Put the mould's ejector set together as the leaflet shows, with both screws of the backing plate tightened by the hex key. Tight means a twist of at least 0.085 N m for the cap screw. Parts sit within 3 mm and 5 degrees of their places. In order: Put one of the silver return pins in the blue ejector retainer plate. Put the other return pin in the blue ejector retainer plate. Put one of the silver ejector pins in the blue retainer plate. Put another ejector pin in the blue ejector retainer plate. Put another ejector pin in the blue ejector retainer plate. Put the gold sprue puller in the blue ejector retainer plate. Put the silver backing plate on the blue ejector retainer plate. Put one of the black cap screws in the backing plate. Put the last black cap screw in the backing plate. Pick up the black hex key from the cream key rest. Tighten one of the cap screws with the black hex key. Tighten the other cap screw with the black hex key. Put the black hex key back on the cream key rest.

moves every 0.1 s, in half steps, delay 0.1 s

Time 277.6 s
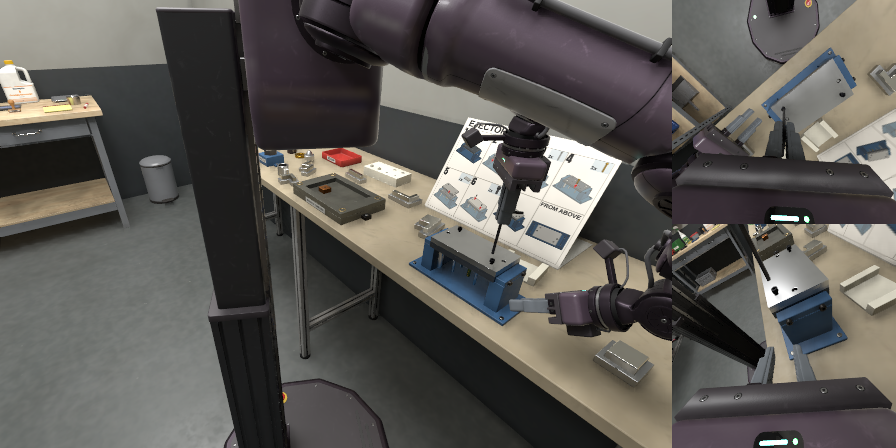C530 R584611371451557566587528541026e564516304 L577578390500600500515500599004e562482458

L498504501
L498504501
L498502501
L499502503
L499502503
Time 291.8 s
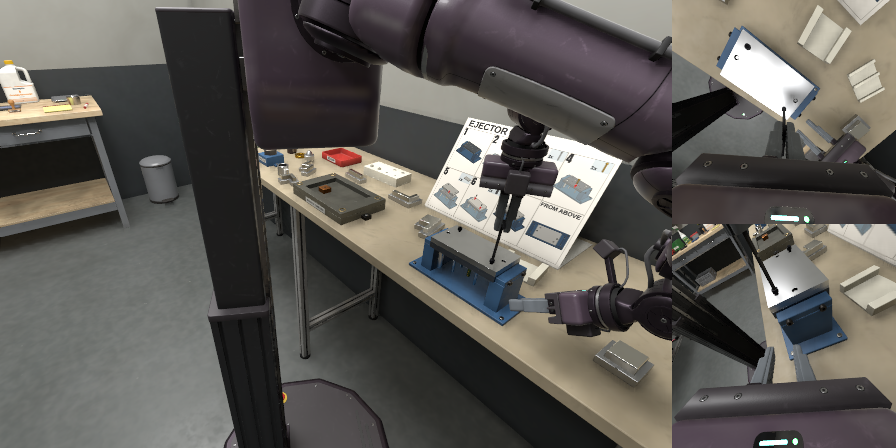C530 R584611371451557566587528541026e564516304 L577581389500600500590500457004e559468448

L497502503500536500500e500502494
L497502503502536499500e503510497
L497502503502538499500
L497502503500538500500
L497502503500534500500e501504496
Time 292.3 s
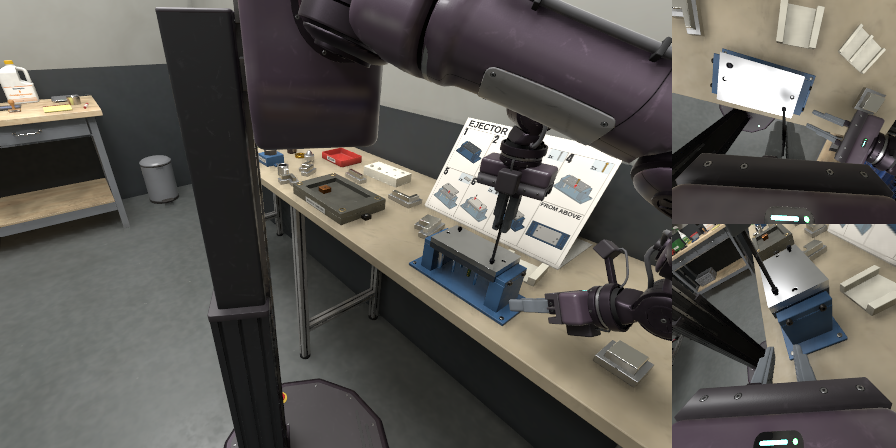C530 R584611371451557566587528541026e564516304 L577581389500600500569500428004e558467447

L499502503499520498500
L499502503
L499502503500500500500
L499502503500500500500
hold
hold
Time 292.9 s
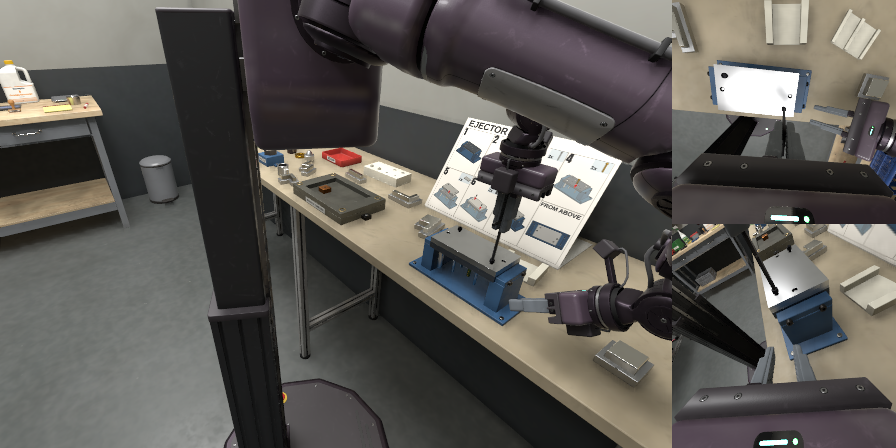C530 R584611371451557566587528541026e564516304 L576581389500600500559500419004e558467447

L499502503500514500500
L499504503500530500500e502506499
L499504504499536498500e505514502
L499504504499540498500
L499504504500558500500e500500494
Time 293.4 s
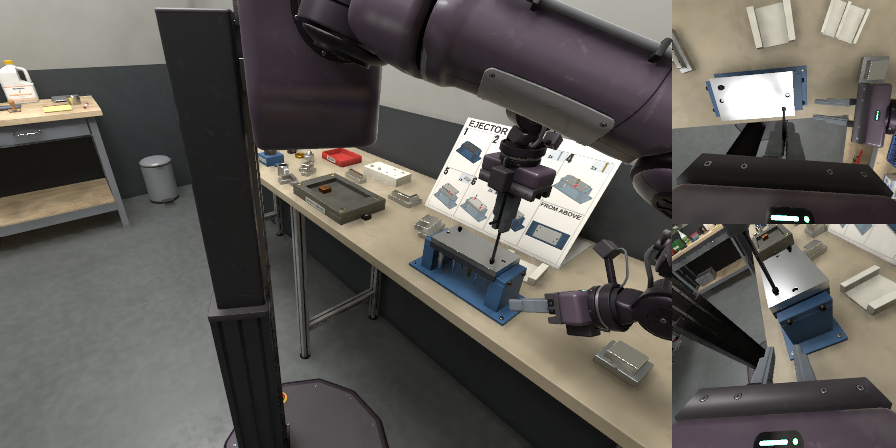C530 R584611371451557566587528541026e564517304 L576582390500600500540500408004e558467448

L499504504500578500500e501502496
L499504504499586498500e503508501
L498504505499588498500
L498504505500588500500e501502497
L499504504500588500500e502506499
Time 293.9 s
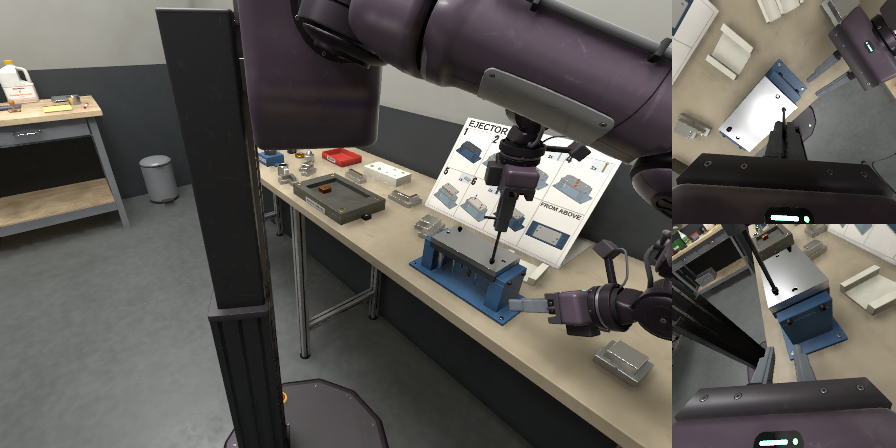C530 R584611371451557566587528541026e564517304 L577582390500600500465500406004e558466447

L499504504500588500500e503508501
L499504504499590498500e503508503
L499502503499590498500e502504499
L499502503500588500500e501504497
L499502503500588500500e501502497
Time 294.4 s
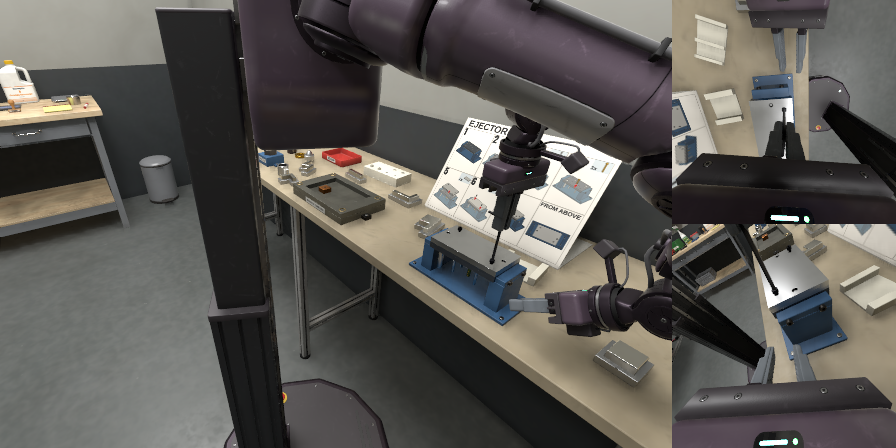C530 R584611371451557566587528541026e564517304 L577582390500600500407500464004e558466448

L499502504500590500500e503506501
L499502503500590500500e503506501
L499502503500588500500e501506497
L499502503500588500500e504510499
L499502503500584500500
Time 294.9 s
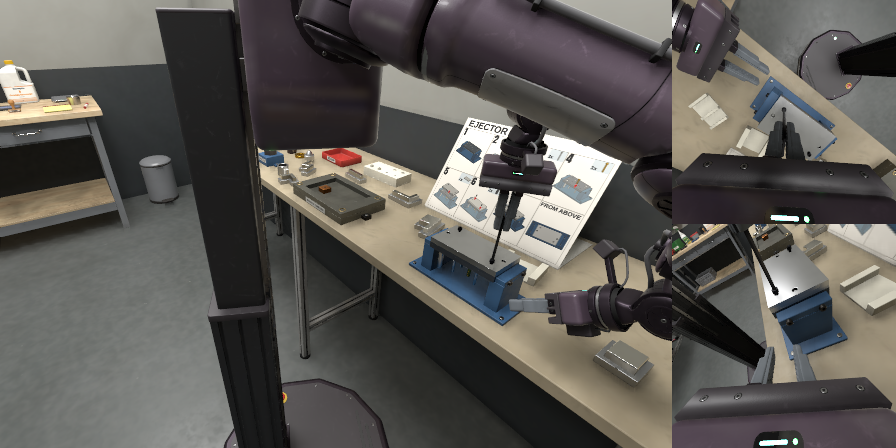C530 R584611371451557566587528541026e564517304 L577582390500600500411500546004e558466448

L499502503500552500500
hold
hold
hold
L499502503500528500500e501504497
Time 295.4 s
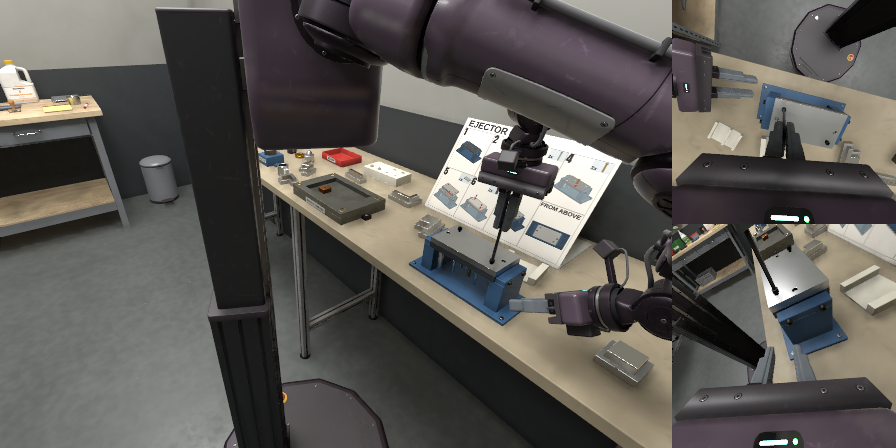C530 R584611371451557566587528541026e564516304 L578582390500600500430500572004e558465447

L498502501500558500500e504510499
L498502501499568498500
L499502503499568498500
L499502503500564500500
L498502501502556499500
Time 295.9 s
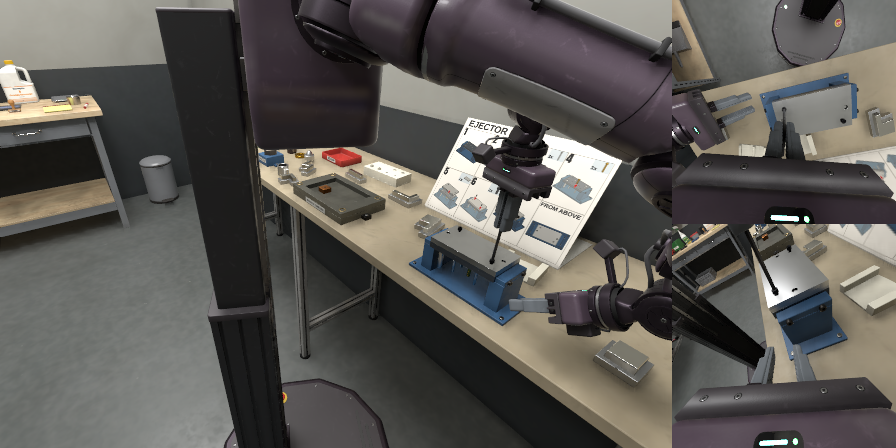C530 R584611371451557566587528541026e564516304 L578582390500600499477501597004e557464446

L496498501502530499500
L497496503500504500500
L497494503500494500500
L497492503
L496494501500498500500
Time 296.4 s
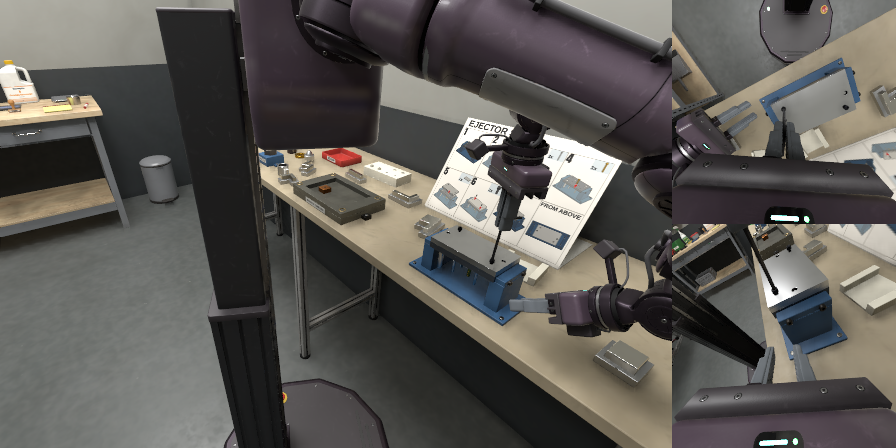C530 R584611371451557566587528541026e564516304 L578581390500600500493500600004e556461444

L496496501500492500500
L496498501500456500500
L497500503498418501500
L498500505497400499500
L498498505500398500500
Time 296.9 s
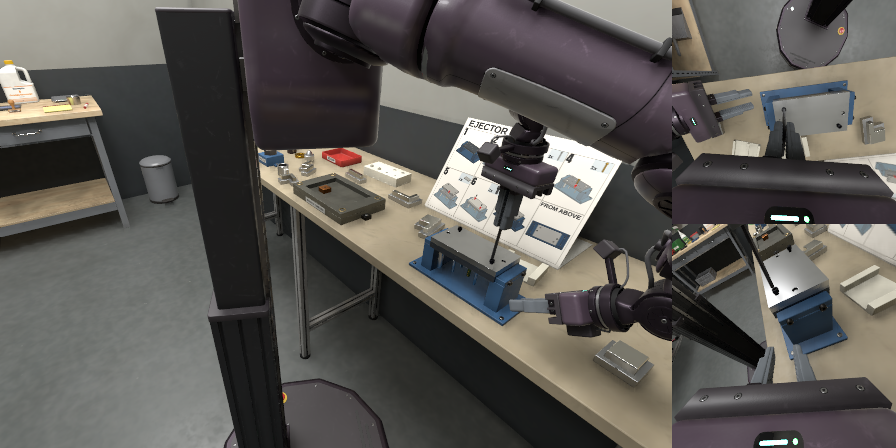C530 R584611371451557566587528541026e564516304 L577581390500600500452500588004e557464447

L495498504500398500500
L494498502500398500500
L494498500500398500500
L496500501500398500500
L496500501500398500500
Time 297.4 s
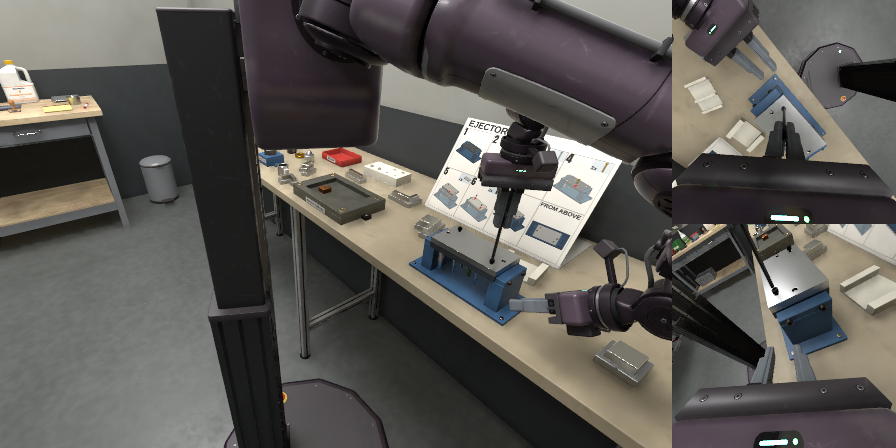C530 R584611371451557566587528541026e564516304 L577580390500600499400500509004e561473453

L496498501500398500500e505524502
L496498499500398500500
L494500500500398500500
L496500499500398500500
L498498501500398500500e503520501
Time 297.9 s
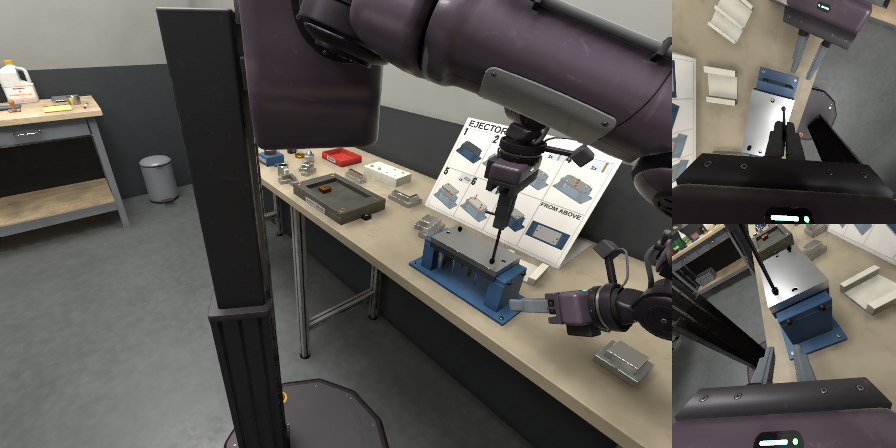C530 R584611371451557566587528541026e564516304 L577581390500600499437499422004e562481457

L498498501502398499500e501500496
L497498499500398500500e500498494
L496500499500398500500e500498494
L498500501500396500500e501502496
L498498501500398500500e501504496
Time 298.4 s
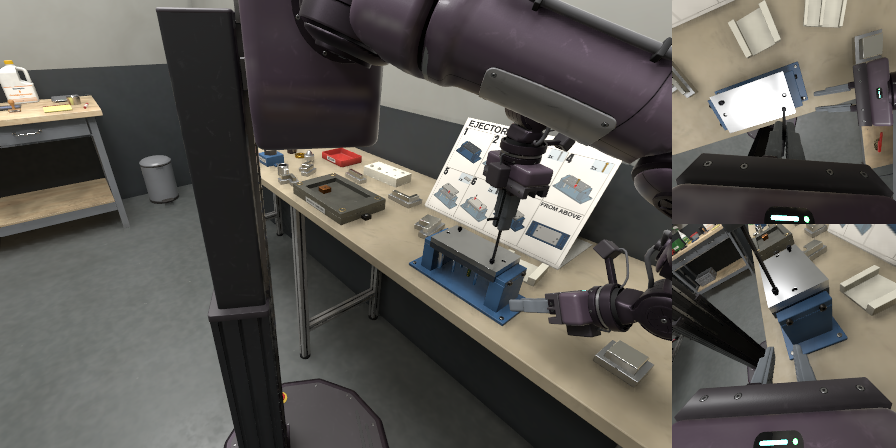C530 R584611371451557566587528541026e564516304 L577581390500600500530500404004e563483457

L498498501500398500500e501504496
L498498501500398500500e499494492
L500498500500398500500
L501498502500398500500e500498500
L499500503500398500500
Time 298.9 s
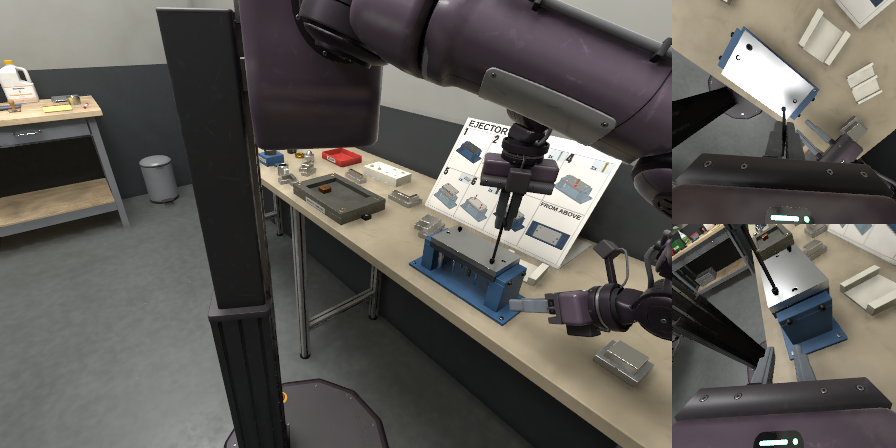C530 R584611371451557566587528541026e564516304 L577581389500600500596500472004e563483456

L499498503500398500500e500498500
L499498504500396500500e500500500
L499498503500398500500e500498500
L499498503500398500500e501508504
L499498503500398500500
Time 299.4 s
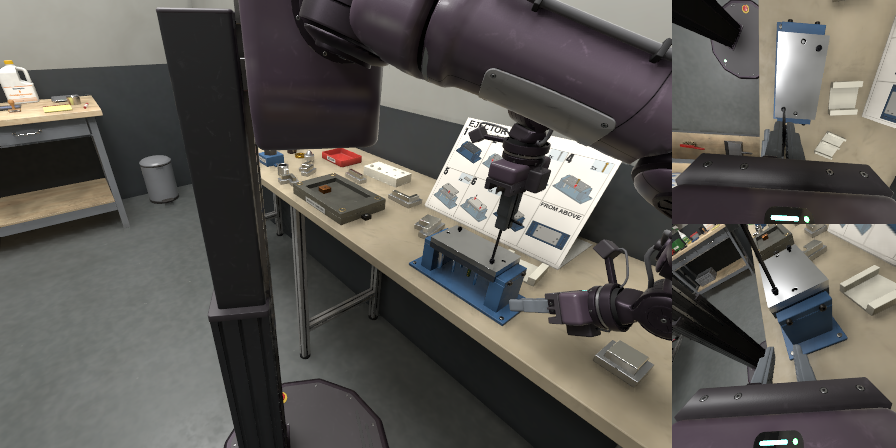C530 R584611371451557566587528541026e564517304 L578581390500600500577500564004e563483456

L497498503500398500500
L498500505499410498500
L497500503499422498500e501544508
L496500501498444501500e498570513
L497500503500472500500
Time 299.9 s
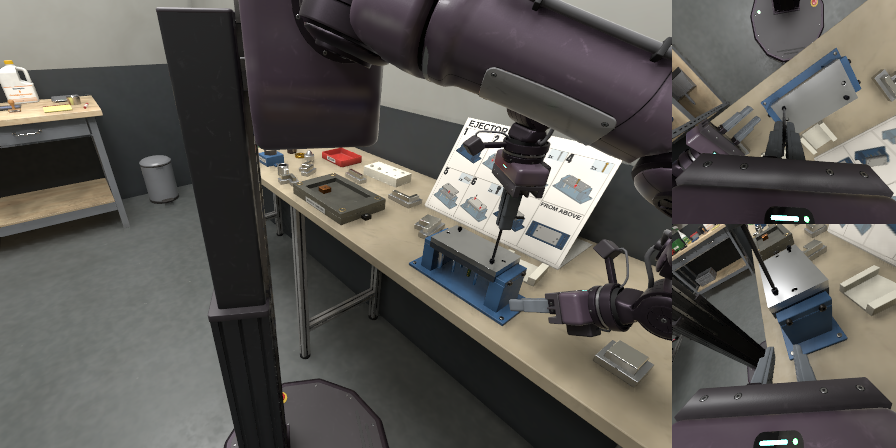C530 R584611371451557566587528541026e564516304 L578580390500600500503500600004e563492459

Le498520501
hold
L496498501
hold
hold
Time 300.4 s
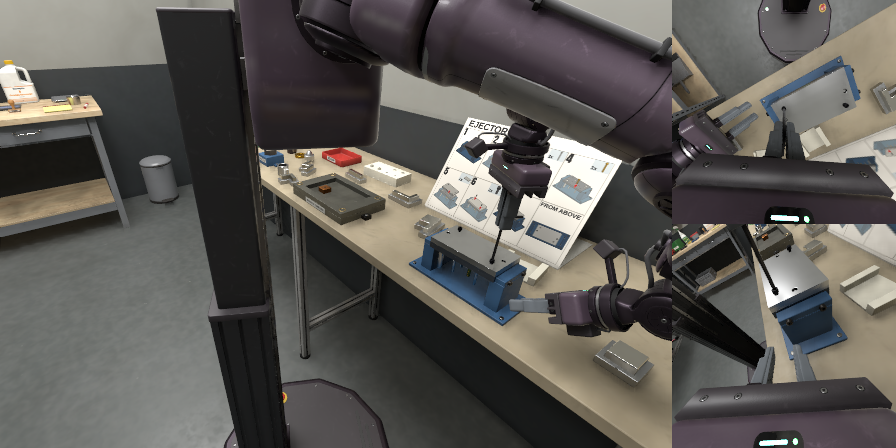C530 R584611371451557566587528541026e564516304 L578581390500600500496500600004e563499460

L499500503498502501500
L499500503498504501500e502488495
L498500501500506500500e502480493
Le502484493
Re506498506 L496500501500502500500
hold
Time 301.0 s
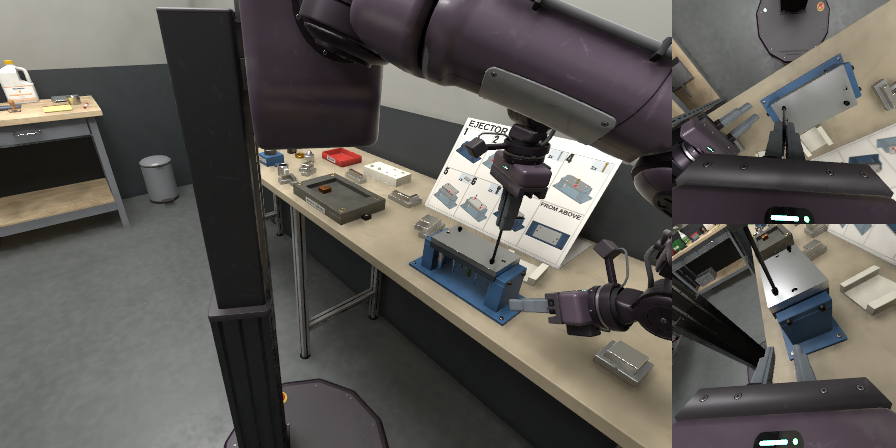C530 R584611371451557566587528541026e564517304 L578581390500600500500500600004e563496460

hold
hold
hold
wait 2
L496500501500498500500
L496500501500496500500
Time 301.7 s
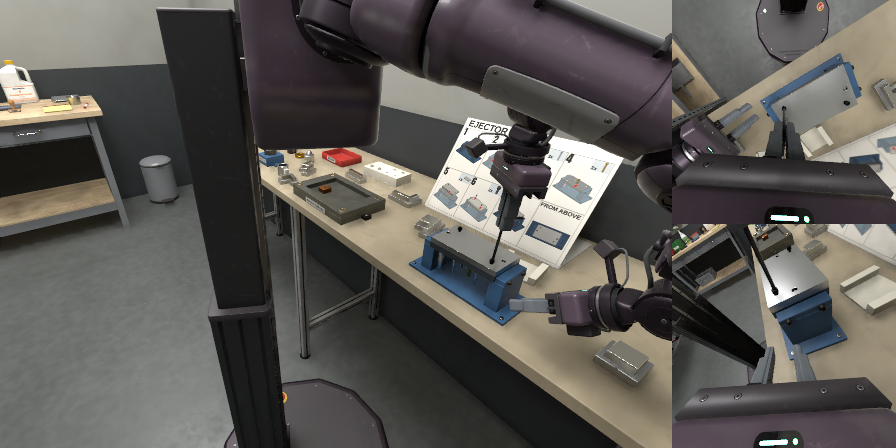C530 R584611371451557566587528541026e564516304 L578581390500600500500500600004e563495460

hold
L496500501
hold
L497502503
hold
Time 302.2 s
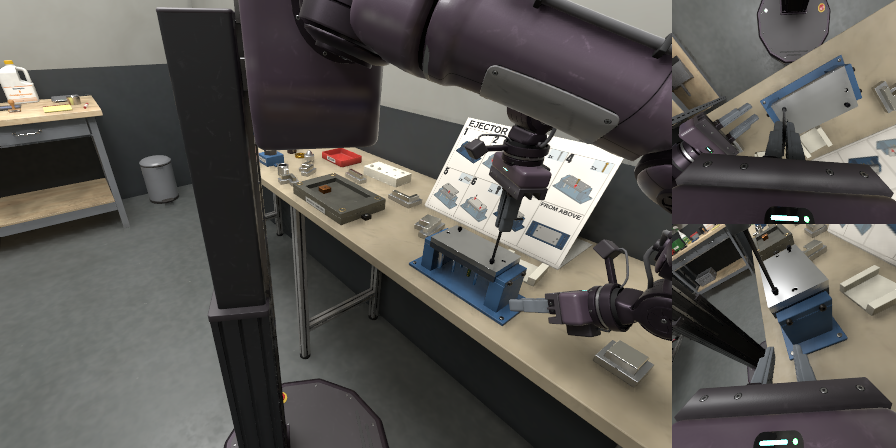C530 R584611371451557566587528541026e564516304 L578581390500600500498500600004e563496459

hold
hold
hold
L498500501500516500500e502488493
L498500501500530500500e500470489
L496502501499536498500e501462491
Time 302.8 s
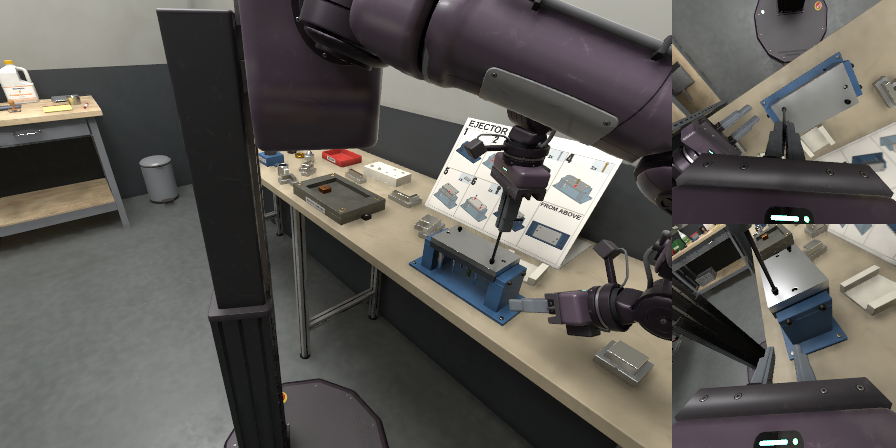C530 R584611371451557566587528541026e564516304 L578582390499600500506500600004e563494459

Re506500511 L496502501499542498500e500464489
L496502501500564500500
L496502501500590500500e498476488
L498502501500602500500
L496502501500602500500e496468482
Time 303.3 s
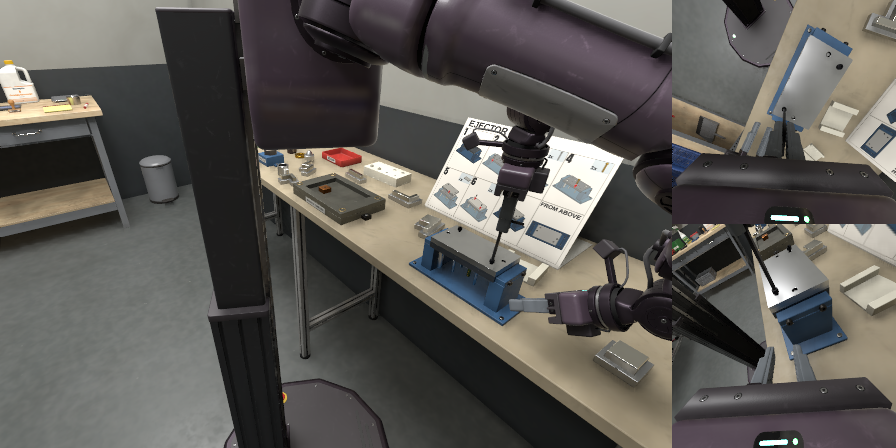C530 R584611371451557566587528541026e564516304 L578582389500600500564500577004e563485457

L496502501499602498500
L496502501501604497500
L496502501502604499500
L497502503500604500500
L495502504499604498500
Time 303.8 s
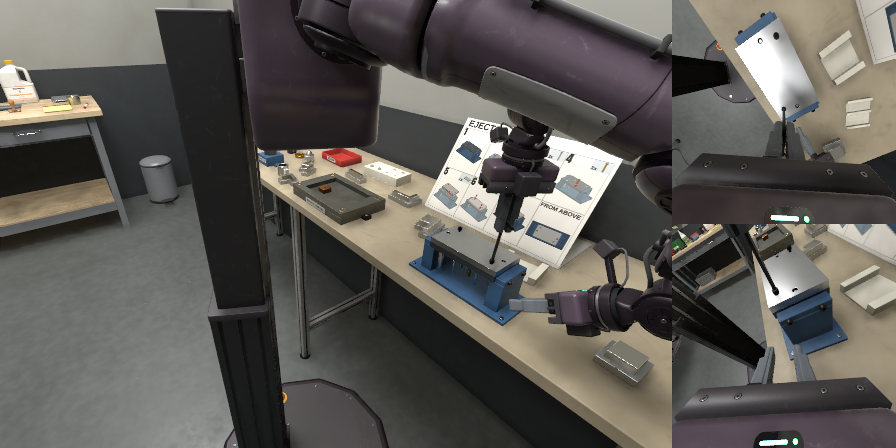C530 R584611371451557566587528541026e564516304 L577582389500600500599500490004e562477453

L495502504499604498500
L498502505501604497500
L498502505501604497500
L497502503499604498500
L498502505500598500500e495486487
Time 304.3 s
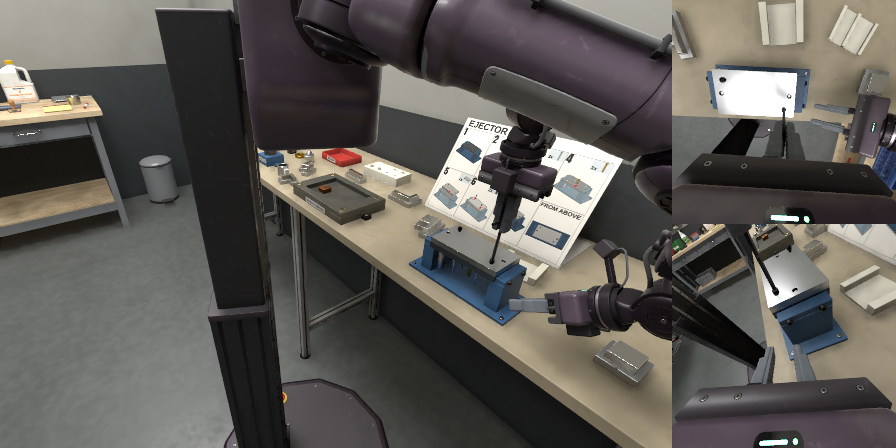C530 R584611371451557566587528541026e564516304 L577582390500600500546500411004e559469449

L498502505500574500500
L497502503499554498500
L497502503499568498500e501506497
L497502503500590500500e504514501
L497502503500602500500e503508501
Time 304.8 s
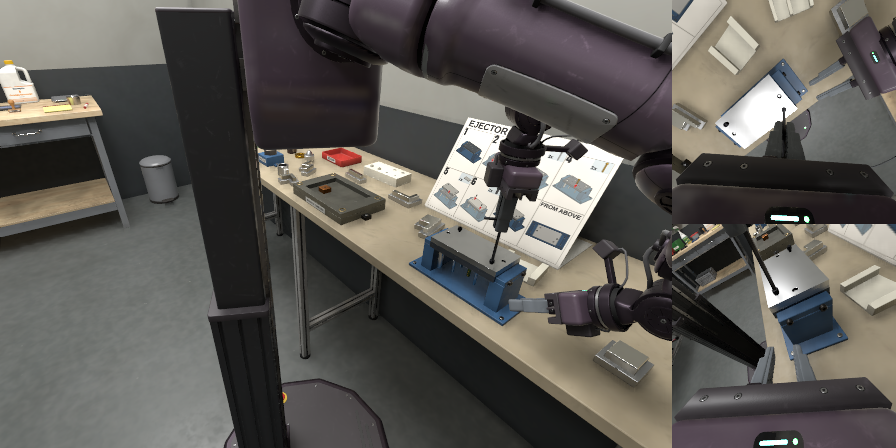C530 R584611371451557566587528541026e564516304 L577582390500600500475500403004e558466448

L497502503499604498500e502506499
L498502505499604498500e500502494
L499502504500604500500e501502496
L499502504500604500500e504510499
L499502503500602500500e504510499
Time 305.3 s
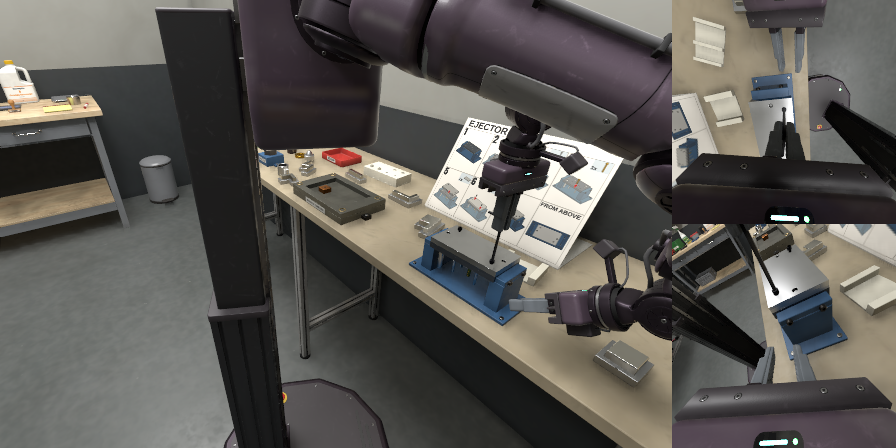C530 R584611371451557566587528541026e564516304 L577582390500600500405500468004e558466448

L499502503500604500500e501504497
L499502503500604500500e501504496
L501502502500604500500e501504496
L500502500500604500500e502504493
L498502501499604498500
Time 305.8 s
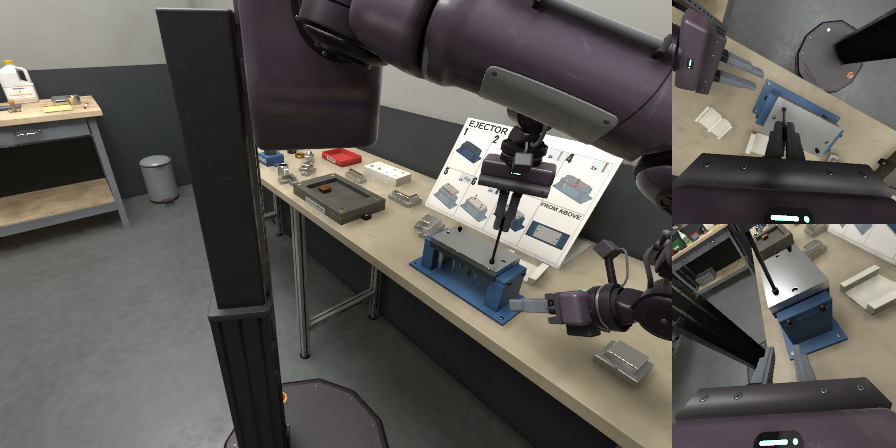C530 R584611371451557566587528541026e564516304 L578582390499600500421500561004e558466448

L498502501499602498500
L500502500501602497500
L499502498502596499500
L498502501500560500500
L496502501500522500500
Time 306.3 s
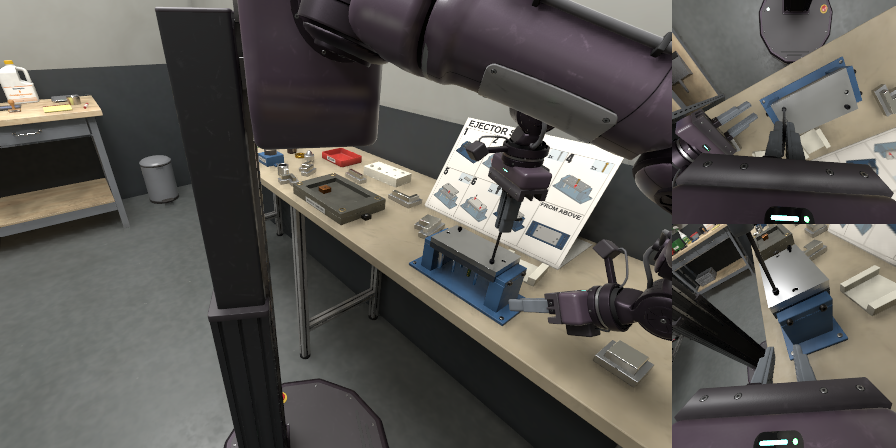C530 R584611371451557566587528541026e564516304 L578582390500600500500500600004e555460442

L497502503
hold
hold
hold
L496498501500498500500
L497496503500496500500
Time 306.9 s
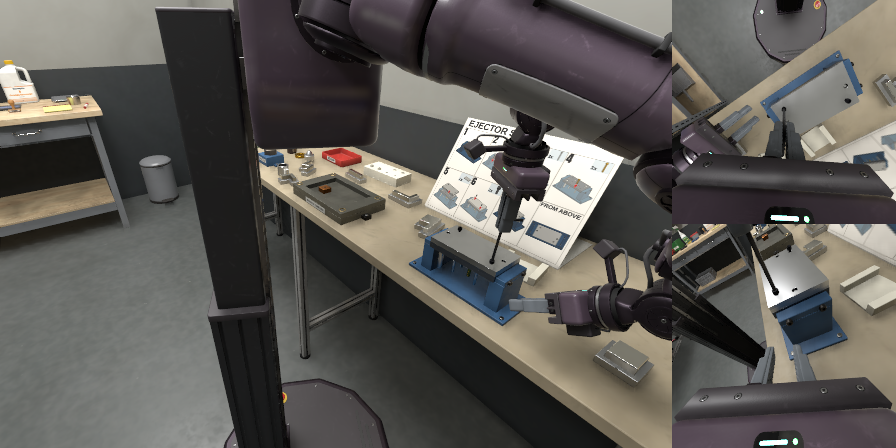C530 R584611371451557566587528541026e564516304 L578582390500600500505500600004e555460441

L497494503500494500500
L498492501
hold
L496498501499492498500
L497498503500454500500
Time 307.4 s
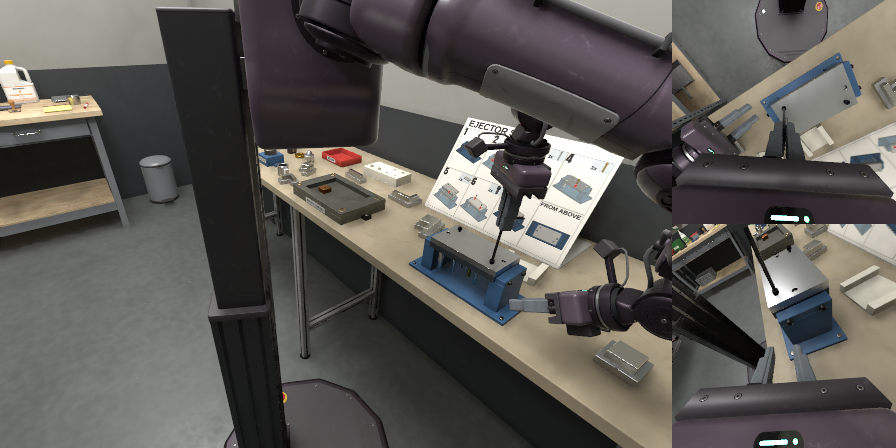C530 R584611371451557566587528541026e564516304 L578581390500600500501500600004e554459442

L497498503500416500500
L498500505500402500500
L495500504500400500500
L494498502500398500500
L494498502500396500500
